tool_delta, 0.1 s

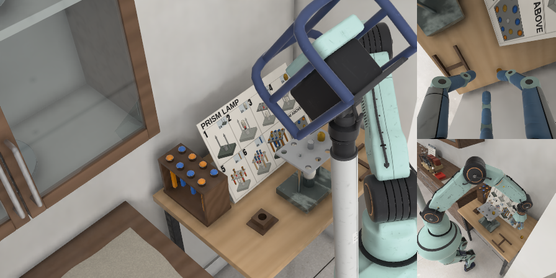R 328 1307 1461, 0 100 0, 17 0 99, 45, tips 0 -31 147, 26 15 146, -26 15 147. Base. Camera 2231, -6 70 72, 100 9 0

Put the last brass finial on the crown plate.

R490534525499500456501i500500500m500501500 B500500500
